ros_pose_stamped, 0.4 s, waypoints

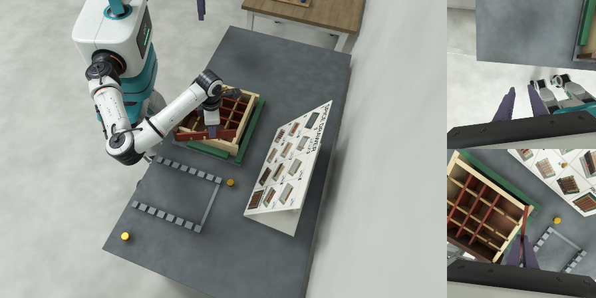R 418 -338 155, 0 -1 -100, 14 -99 1, 7. L 331 301 196, 0 0 -100, -9 -100 0, 34. Base. Camera 483 -911 1021, -2 50 -86, 100 4 0
right_pose: {position: {x: 0.4185, y: -0.3378, z: 0.1550}, orientation: {x: 0.998, y: 0.068, z: -0.001, w: 0.003}}
right_gripper: {position: 0.0068}
left_pose: {position: {x: 0.3311, y: 0.3007, z: 0.1957}, orientation: {x: 0.999, y: -0.044, z: 0.000, w: 0.002}}
left_gripper: {position: 0.0344}
base: {forward: 0.0000, left: 0.0000, turn_left: 0.000}

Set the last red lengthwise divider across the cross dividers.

right_pose: {position: {x: 0.4233, y: -0.2561, z: 0.1476}, orientation: {x: 0.989, y: -0.148, z: 0.000, w: 0.000}}
right_gripper: {position: 0.0000}
left_pose: {position: {x: 0.3310, y: 0.3008, z: 0.1957}, orientation: {x: 0.999, y: -0.044, z: 0.001, w: 0.002}}
